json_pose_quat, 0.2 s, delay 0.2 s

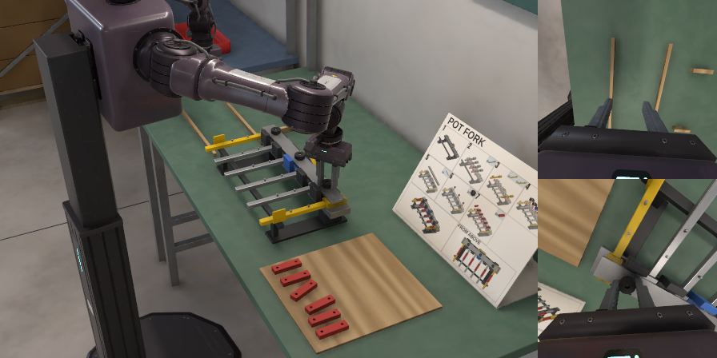R 445 -263 106, 0 0 -100, -49 87 0, 29. L 395 369 149, 0 0 -100, 100 -9 0, 54. Base. Camera -396 -1476 1084, 40 73 -55, 87 -50 -3
{"right": {"position": [0.445, -0.263, 0.106], "rotation": [0.002, 0.256, -0.967, -0.002], "gripper": 0.029}, "left": {"position": [0.395, 0.369, 0.149], "rotation": [0.003, -0.739, -0.674, 0.000], "gripper": 0.054}, "base": [0.000, 0.000, 0.000]}

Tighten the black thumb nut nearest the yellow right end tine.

{"right": {"position": [0.445, -0.264, 0.107], "rotation": [0.002, 0.112, -0.994, -0.002], "gripper": 0.044}, "left": {"rotation": [0.003, -0.739, -0.674, -0.001]}}
